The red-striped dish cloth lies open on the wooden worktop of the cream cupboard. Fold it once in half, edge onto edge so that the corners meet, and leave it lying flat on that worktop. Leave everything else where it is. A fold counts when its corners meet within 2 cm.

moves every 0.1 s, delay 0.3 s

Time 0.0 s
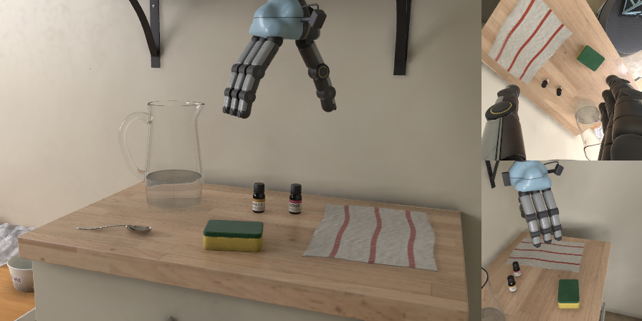C512 R518527484500600500409500458152t500408676i530590678m500590678r470590678e466399399

hold
R501500498500506500500t500503500i500497500m500497500r500497500
R504501495500515500500t500507500i500493500m500493500r500493500
R508502490500529500500t500510500i500490500m500490500r500490500
R512504485500542500500t500511500i500489500m500489500r500489500
R513505483500549500500t500509499i500490499m500490499r500490499
R513506483500550500500t500508499i500490499m500490499r500490499
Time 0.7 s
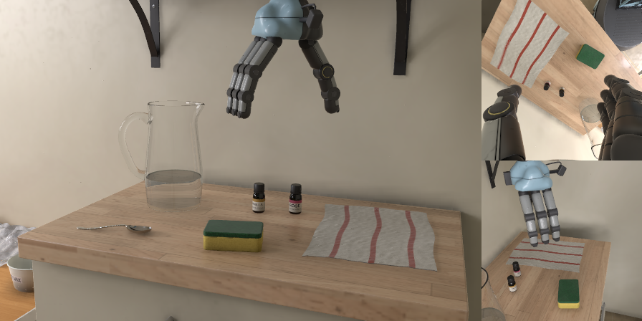C512 R520527482500600500402500480146t500414677i530583679m500583679r470583679e465399399

R514507483500550500500t500506500i500489500m500489500r500489500
R514508483500550500500t500506500i500489500m500489500r500489500
R513510484500550500500t500507500i500489500m500489500r500489500
R512511484500550500500t500508500i500488500m500488500r500488500
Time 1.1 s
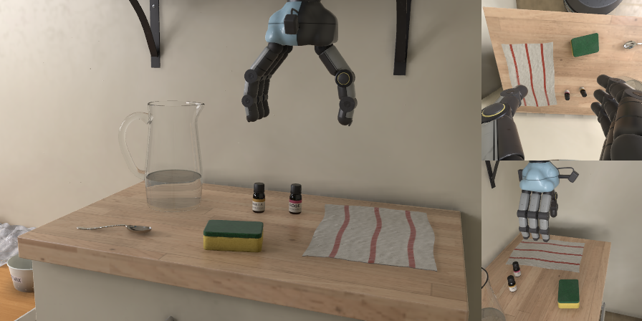C512 R526530475499600500414499552123t500424676i530570678m500570678r470570678e462398402

R512512484500549500500t500509499i500488500m500488500r500488500
R512513485500550500500t500509499i500488500m500488500r500488500
R512514485500551499500t500509500i500488500m500488500r500488500
R512515485500552500500t500510500i500488500m500488500r500488500
